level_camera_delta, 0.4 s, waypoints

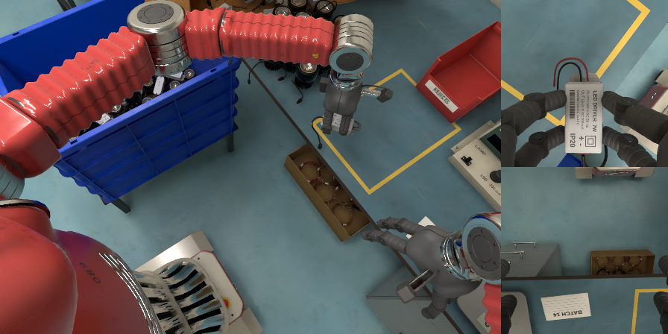R 280 561 46, 0 100 0, -56 0 83, 126, tips 18 -74 147, 18 74 147, -18 74 147, -18 -74 147. L 233 667 378, 19 98 -7, -36 1 -93, 27, tips 18 21 146, 18 -22 146, -18 -22 146, -18 21 146. Camera 1285, 4 93 36, 100 -4 0

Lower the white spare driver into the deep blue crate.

R500500500500500500500 L492495503501498501485t500478491i500531486m500531486r500471486
